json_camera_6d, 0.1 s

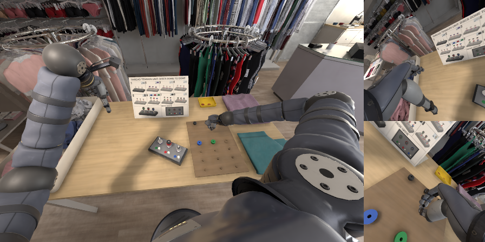R 193 45 807, 0 67 74, -24 -72 65, 7, tips 15 36 124, 24 58 125, 6 58 125, -10 41 60, -21 40 54. L -305 -81 493, 0 67 74, 47 65 -59, 96, tips 15 12 123, 21 -106 124, 4 -106 125, -13 -107 122, -28 -104 102. Base. Camera 688, 0 -67 -74
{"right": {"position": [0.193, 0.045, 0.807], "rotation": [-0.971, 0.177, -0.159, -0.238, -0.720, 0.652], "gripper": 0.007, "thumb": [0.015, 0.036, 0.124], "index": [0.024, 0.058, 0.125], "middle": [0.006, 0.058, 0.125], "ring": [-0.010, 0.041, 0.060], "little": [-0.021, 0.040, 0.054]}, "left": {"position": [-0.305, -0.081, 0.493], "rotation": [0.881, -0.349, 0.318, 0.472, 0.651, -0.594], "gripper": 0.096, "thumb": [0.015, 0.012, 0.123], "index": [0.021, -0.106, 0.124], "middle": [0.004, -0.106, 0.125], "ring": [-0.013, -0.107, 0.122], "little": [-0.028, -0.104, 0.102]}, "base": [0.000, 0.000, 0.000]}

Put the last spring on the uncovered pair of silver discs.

{"right": {"position": [0.174, 0.039, 0.794], "rotation": [-0.971, 0.177, -0.160, -0.239, -0.719, 0.653], "gripper": 0.000, "thumb": [0.015, 0.040, 0.123], "index": [0.023, 0.056, 0.124], "middle": [0.006, 0.057, 0.124], "ring": [-0.010, 0.041, 0.060], "little": [-0.021, 0.040, 0.054]}, "left": {"position": [-0.305, -0.080, 0.493], "rotation": [0.881, -0.350, 0.318, 0.472, 0.651, -0.594], "gripper": 0.096, "thumb": [0.015, 0.012, 0.123], "index": [0.021, -0.106, 0.124], "middle": [0.004, -0.106, 0.125], "ring": [-0.013, -0.107, 0.122], "little": [-0.028, -0.104, 0.102]}, "base": [0.000, 0.000, 0.000]}
